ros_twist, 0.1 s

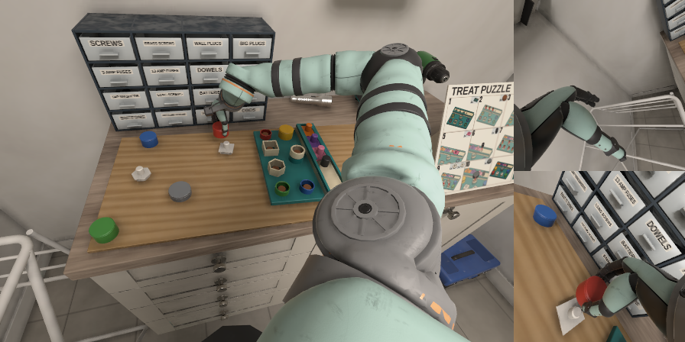R 510 -465 81, 0 0 -100, 92 -40 1, 40, tips 12 12 104, 20 65 106, 5 64 105. L 480 202 369, 0 0 -100, -100 0 0, 81, tips 13 10 103, 18 -89 104, 3 -90 105. Base. Head -52 42. Camera 94 -67 490, 39 -58 -71, -78 -62 8

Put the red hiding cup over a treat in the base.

right_twist: {linear: {x: -0.125, y: -0.186, z: 0.013}, angular: {x: 0.00, y: 0.00, z: 0.00}}
right_gripper: {position: 0.026}
right_thumb: {thumb_x: 0.000, thumb_y: 0.000, thumb_z: 0.000}
right_index: {index_x: 0.000, index_y: 0.000, index_z: 0.000}
right_middle: {middle_x: 0.000, middle_y: 0.000, middle_z: 0.000}
left_twist: {linear: {x: 0.000, y: 0.000, z: 0.000}, angular: {x: 0.00, y: 0.00, z: 0.00}}
left_gripper: {position: 0.081}
left_thumb: {thumb_x: 0.000, thumb_y: 0.000, thumb_z: 0.000}
left_index: {index_x: 0.000, index_y: 0.000, index_z: 0.000}
left_middle: {middle_x: 0.000, middle_y: 0.000, middle_z: 0.000}
cmd_vel: {linear: {x: 0.000, y: 0.000}, angular: {z: 0.00}}
head: {pan: 0.00, tilt: 0.00}
